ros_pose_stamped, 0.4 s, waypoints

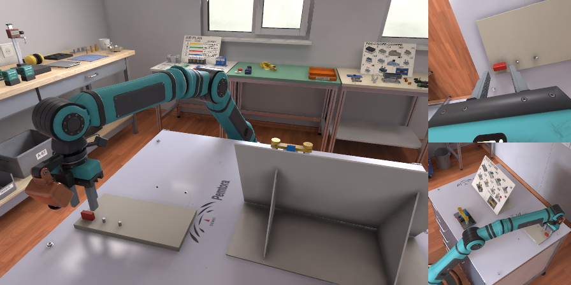R 953 -241 65, 0 0 -100, -6 100 0, 44. Base. Camera 1367 232 520, -84 -28 -47, -31 95 0
pose: {position: {x: 0.9532, y: -0.2411, z: 0.0651}, orientation: {x: -0.028, y: 1.000, z: -0.001, w: 0.000}}
gripper: {position: 0.0435}
base: {forward: 0.0000, left: 0.0000, turn_left: 0.000}

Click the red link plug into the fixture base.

pose: {position: {x: 0.9531, y: -0.2400, z: 0.0303}, orientation: {x: -0.028, y: 1.000, z: -0.001, w: 0.000}}
